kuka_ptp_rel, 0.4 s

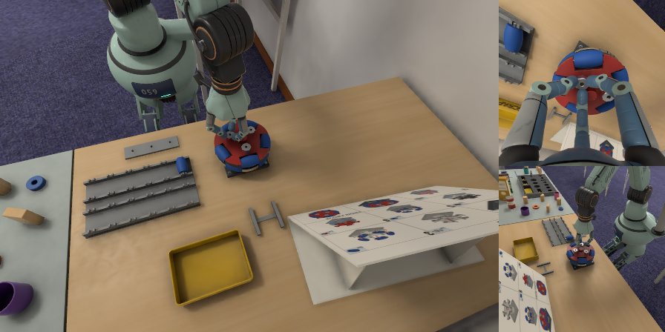R joints -30 22 99 -7 51 -65, 414 244 96, 0 0 -100, -15 99 0, 15, tips 0 -15 147, 14 8 146, -13 8 146. Torso joints 212. Base. Camera 791 215 572, -49 11 -86, 17 98 3

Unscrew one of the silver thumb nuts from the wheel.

PTP_REL {A1 0.22, A2 -0.02, A3 -0.01, A4 0.46, A5 -0.16, A6 -52.04}
GRIP(11.6)
SET_index({index_x -1.3, index_y -0.5, index_z 0.4})
